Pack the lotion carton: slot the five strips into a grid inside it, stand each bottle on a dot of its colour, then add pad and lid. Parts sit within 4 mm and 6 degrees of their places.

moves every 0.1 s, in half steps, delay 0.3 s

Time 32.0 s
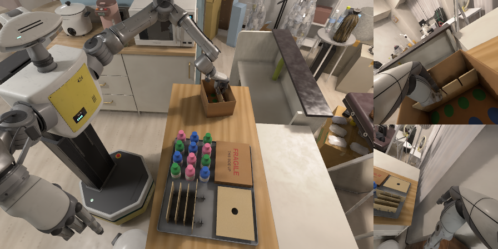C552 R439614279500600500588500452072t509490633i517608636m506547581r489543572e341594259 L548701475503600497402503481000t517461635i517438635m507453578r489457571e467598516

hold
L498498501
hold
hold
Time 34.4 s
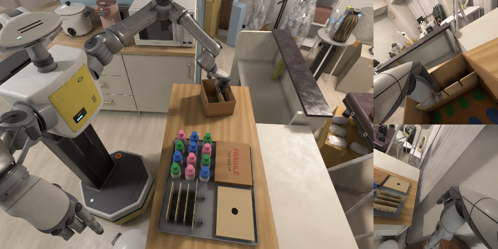C552 R439614279500600500588500452072t509490633i517608636m506547581r489543572e341594259 L548697475500600496402499481000t517461635i517438635m507452580r489457571e466597517

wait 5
L498484501
L498466501
L498440499
L495420491t500501499i500499500
L487432460500502500500t500503499i500497500e493470491
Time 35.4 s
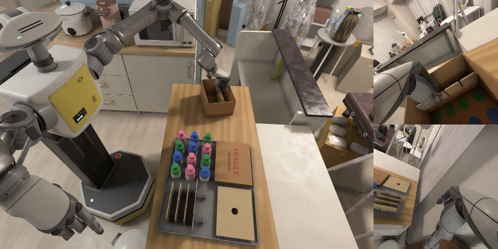C552 R439614279500600500588500452072t509490633i517608636m506547581r489543572e341594259 L548696475500600496402499481000t517461635i517438635m507452580r489457571e465597517

L479454425500506500500e514472469
L476478401502506499500e527478455
L474494395501506498500e534482444
L472500394501506498500t500501500
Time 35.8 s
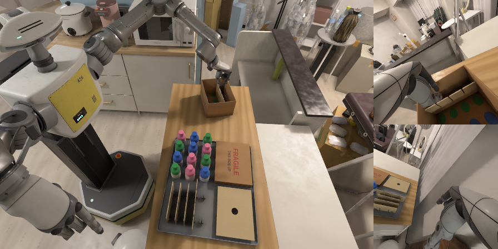C552 R439614279500600500588500452072t509490633i517608636m506547581r489543572e341594259 L547682472501600496402500481000t517461634i517437635m507452580r489457571e461591519

L470498396501506498500
L470498396499506498500
L470500396499506498500
L470500396501506498500e534492422
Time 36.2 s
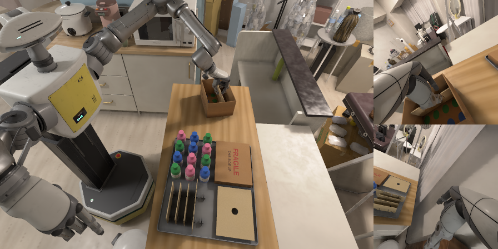C552 R440614278500600500588500452072t509490633i517608636m506547581r489543572e341594259 L541680449502600497401502486003t516464634i517435635m507452580r489457571e468587508

L472500396501508498500e532492414
L472500396499508498500e528496415
L471500398499506498500e525500414
L471498398499506498500e522504410
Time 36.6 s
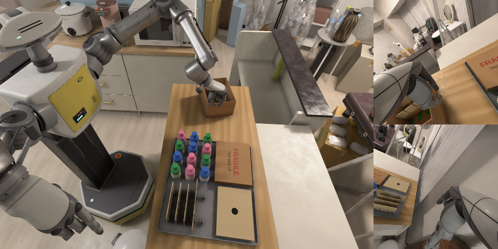C552 R439614279500600500588500452072t509490633i517608636m506547581r489543572e341594259 L535680426504600497401503490004t516464634i517435635m507452580r489457571e475585492

L471498398501506498500e518506410
L473500398501506498500e513508409
L473500398499506498500e509508408
L473498398499506498500
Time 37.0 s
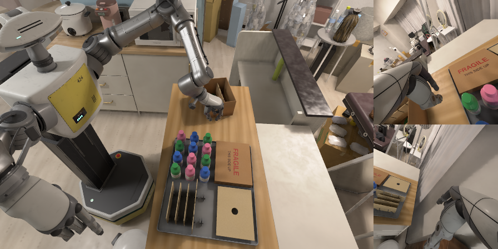C552 R439614278500600500588500452072t509490633i517608636m506547581r489543572e341594259 L529680403505600498400505495004t516464634i517435635m507452580r489457571e480584474

L471498398499508498500
L471500398499508496500
L473500399499506496500
L473500398499506498500
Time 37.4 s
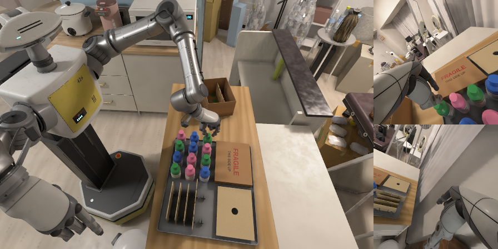C552 R439614278500600500588500452072t509490633i517608636m506547581r489543572e341594259 L523680380506600498400506500004t516464634i517435635m507452580r489457571e481585454

L471498398501506498500
L471498398499506496500
L471500398499508496500
L473506399499508496500
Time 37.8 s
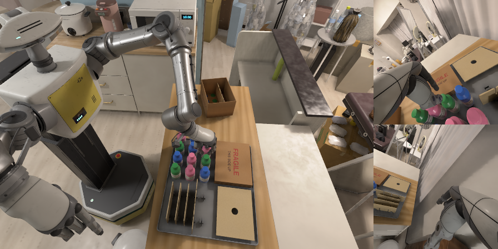C552 R439614278500600500588500452072t509490633i517608636m506547581r489543572e341594259 L517681356507600499400507505004t516464634i517435635m507452580r489457571e480589434

L474514403499506496500
L478532417499504496500
L481548435
L488546458
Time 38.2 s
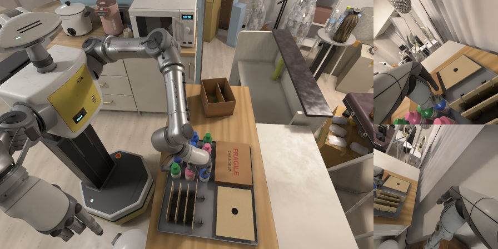C552 R439614278500600500588500452072t509490633i517608636m506547581r489543572e341594259 L512681336509600499401509510004t516464634i517435635m507452580r489457571e474595415

L494530481
L497514497
L499502502
hold
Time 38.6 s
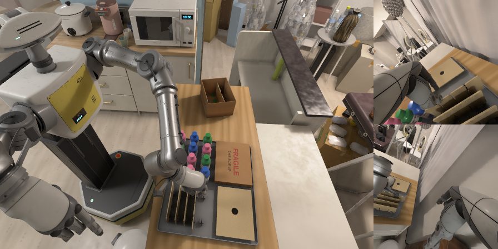C552 R439614278500600500588500452072t509490633i517608636m506547581r489543572e342594259 L507690318510599500401510512004t516464634i517435635m507452580r489457571e468606401

hold
hold
hold
L499498504
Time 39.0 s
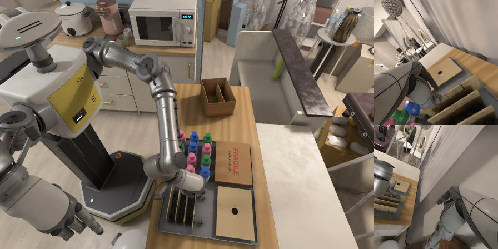C552 R439614279500600500588500452072t509490633i517608636m506547581r489543572e341594259 L507692317511599499401511512004t516464634i517435635m507452580r489457571e468607400

L500498506
hold
L499496504
hold
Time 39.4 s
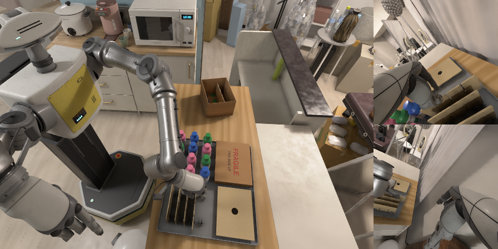C552 R439614278500600500588500452072t509490633i517608636m506547581r489543572e341594259 L507692317511599499401511512004t516464634i517435635m507452580r489457571e468607400

hold
L499504502
L499512502
L499524504
L499530504
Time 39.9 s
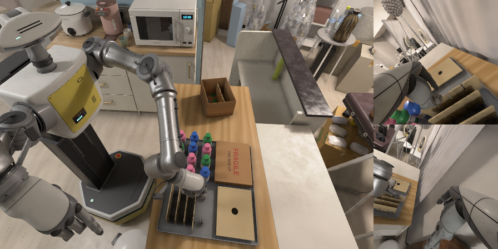C552 R439614278500600500588500452072t509490633i517608636m506547581r489543572e341594259 L507692317511599499401511512004t516464634i517435635m507452580r489457571e468607400

L497526503
L497516503
L497506503
hold
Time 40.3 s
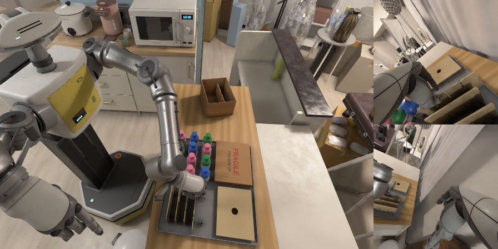C552 R439614278500600500588500452072t509490633i517608636m506547581r489543572e341594259 L507696317511599499401511512004t516464634i517435635m507452580r489457571e468611400

hold
Lt500499500i500501500
Lt500496500i500504500
hold
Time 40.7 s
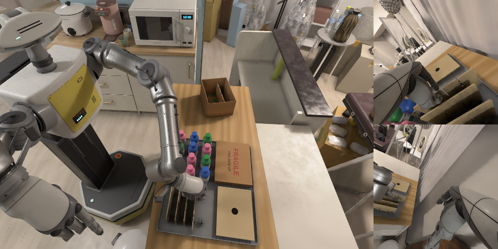C552 R439614278500600500588500452072t509490633i517608636m506547581r489543572e341594259 L507700317511599499401511512004t516464634i517435635m507452580r489457571e468612399

Li500505500
Lt501497500i501505500
Lt501497500i501505500
Li501504500
Lt500501500i500502499
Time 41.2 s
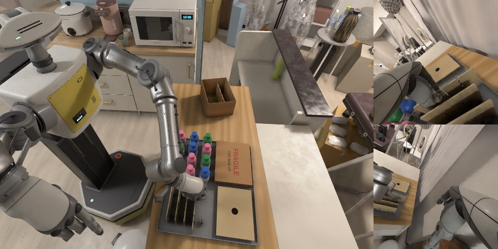C552 R439614278500600500588500452072t509490633i517608636m506547581r489543572e341594259 L507700317511599499401511512000t517460634i517439636m507452580r489457571e468612399

L499498502t500496499i500506498m500501498r500500499
Lm500500496r500500497
Lt501490498i501504499
Lt501491498m500500497r500500497
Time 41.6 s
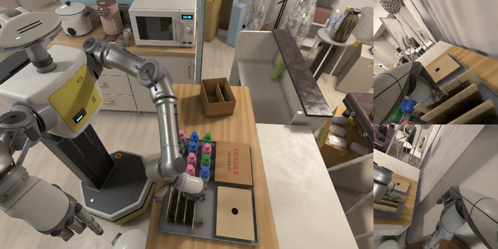C552 R439614278500600500588500452072t509490633i517608636m506547581r489543572e341594259 L507700317511599499401511512000t517459634i518442636m507452580r489457571e468612399

Lm500500497r500500497
Li501505498m500500497
hold
L499496502i501506498r500499498
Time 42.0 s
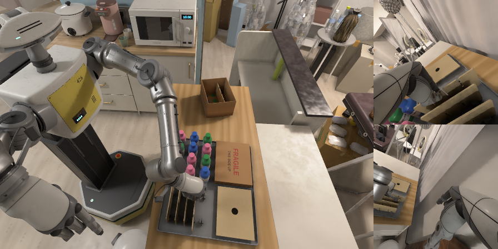C552 R439614278500600500588500452072t509490633i517608636m506547581r489543572e341594259 L507700317511599499401511512000t517459635i518444636m507452576r489457568e468612399

L499484502
L499464502
L499436504
L499410504
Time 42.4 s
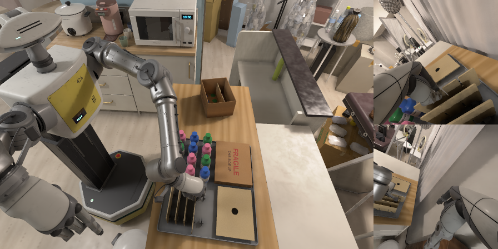C552 R439614278500600500588500452072t509490633i517608636m506547581r489543572e341594259 L507700317511599499401511512000t517458634i518443636m507452573r489456565e468612399

L499394504
L498392509
L504408536
L511428568
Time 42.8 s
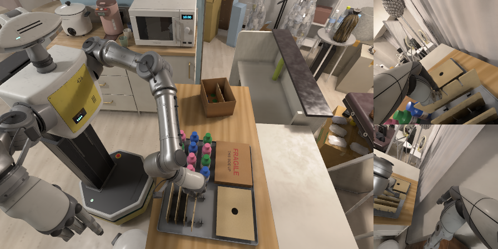C552 R439614278500600500588500452072t509490633i517608636m506547581r489543572e341594259 L507687317511599499401511512000t517458634i518443636m507452573r489456564e468604402

L517460595
L519486609501500502500e527460586
L520500615
L518502613
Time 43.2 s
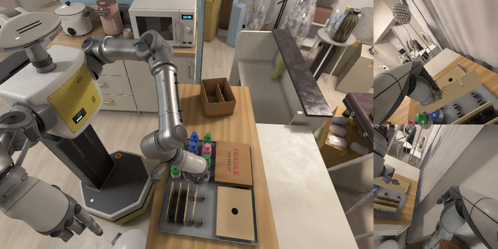C552 R439614278500600500588500452072t509490633i517608636m506547581r489543572e341594259 L508667324511599498401511512000t517458634i518443636m507452573r489456564e470590411

L518502613
L518502613
L518502615502498501500
L518502613
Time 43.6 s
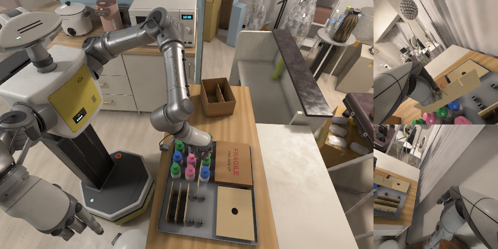C552 R439614278500600500588500452072t509490633i517608636m506547581r489543572e341594259 L513666348511599498401511512000t517458634i518443636m507452573r489456564e476581432

L520504613501498502500
L520504613e495494593
L518502613
L518500613
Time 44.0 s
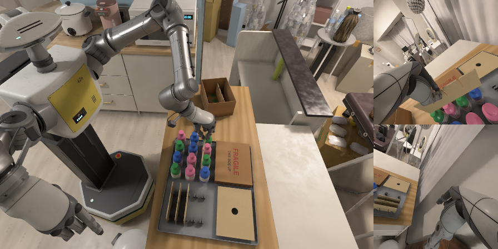C552 R439614278500600500588500452072t509490633i517608636m506547581r489543572e341594259 L517666369511599498401511512000t517458634i518443636m507452573r489456564e478578454

L518500613
L517500612502498499500
L517500612e471506587
L519500611e467508587
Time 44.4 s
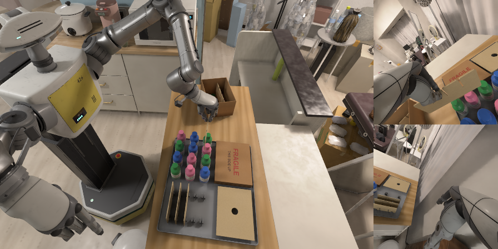C552 R439614278500600500588500452072t509490633i517608636m506547581r489543572e341594259 L522666396510599498401511511000t517458634i518443636m507452573r489456564e476577476

L519500611e463514588
L517500612501498502500e460518584
L518500613e457520581
L518500613e453520576
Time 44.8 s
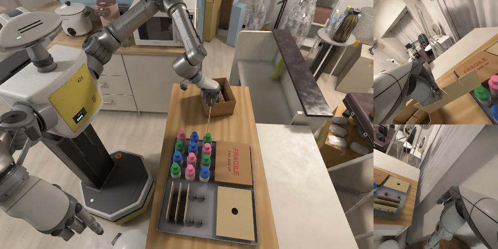C552 R439614278500600500588500452072t509490633i517608636m506547581r489543572e341594259 L527667421511599499401511510000t517458634i518443636m507452573r489456564e469578497

L517500612e451522570
L519500609500498500500e452524564
L518500605e455522554
L514500594e461520545
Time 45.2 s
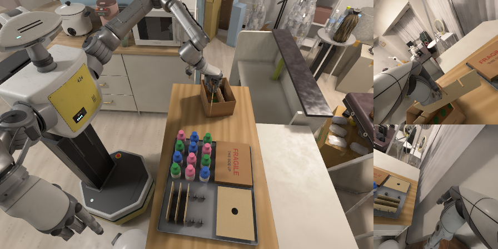C552 R439614279500600500588500452072t509490633i517608636m506547581r489543572e341594259 L531667445510599499401510510000t517458634i518443636m507452573r489456564e459582516

L510500570e471514531
L506498544
L502498520
L499498504
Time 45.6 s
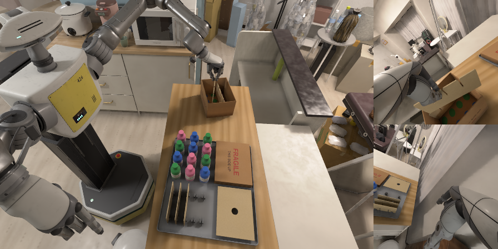C552 R439614279500600500588500452072t509490633i517608636m506547581r489543572e341594259 L536667467510600499401510509000t517458634i518443636m507452573r489456564e449587529

hold
Lt502493498m500500499
L496498501499500498500
hold
